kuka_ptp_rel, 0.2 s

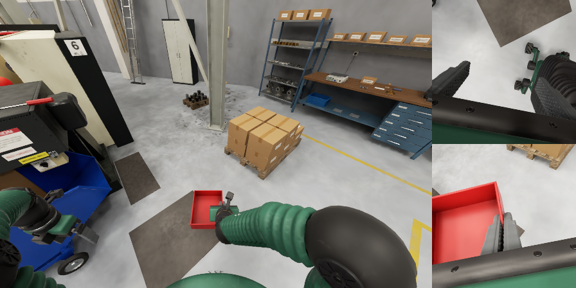R joints -10 15 28 141 -111 32 139, 454 -27 232, 67 1 -74, 0 -100 -1, 4. L joints 43 12 -10 110 2 58 -54, 293 500 296, 0 0 -100, 0 -100 0, 110. Torso joints 756. Base. Head 0 40. Camera 116 5 893, 76 0 -64, 0 -100 0

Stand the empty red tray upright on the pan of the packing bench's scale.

R: PTP_REL {A1 -0.05, A2 0.10, A3 -0.01, A4 -0.12, A5 0.13, A6 0.04, A7 -0.14}
R: GRIP(0.0)
L: PTP_REL {A1 0.01, A2 0.14, A3 0.00, A4 -0.13, A5 0.03, A6 0.02, A7 -0.02}
SET_base({forward 19.0, left -7.9, turn_left -0.73})
